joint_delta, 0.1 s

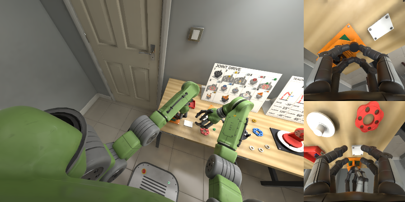R joints 10 -3 57 60 142 157 -66, 517 -161 61, -1 46 -89, -100 -3 0, 31, tips 19 -24 147, 18 24 146, -18 23 146, -18 -23 147. L joints -27 5 78 19 50 -137 130, 505 -15 61, -6 5 -100, -62 -78 0, 18, tips 18 16 146, 18 -18 146, -18 -5 145, -18 4 146. Torso joints 626. Base. Camera 104 25 686, 58 22 -79, 35 -94 0

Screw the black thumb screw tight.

R500500500500500500500499i500500500m500500500r500500500 L500498486529495489385485t501469482i500543473m500538469r500460468 B500500500
